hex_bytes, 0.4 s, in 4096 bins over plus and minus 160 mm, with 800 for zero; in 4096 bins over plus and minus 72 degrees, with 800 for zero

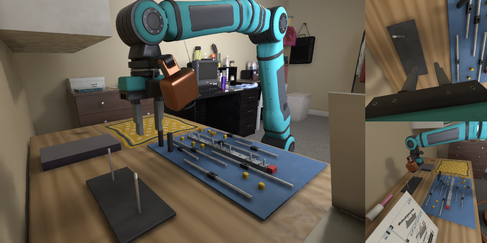R -84 137 441, 0 100 0, 78 1 62, 40. Base. Camera 303, -1 27 96, 100 3 0

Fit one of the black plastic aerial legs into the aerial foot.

AEEB2081B8027FE806A32800800800
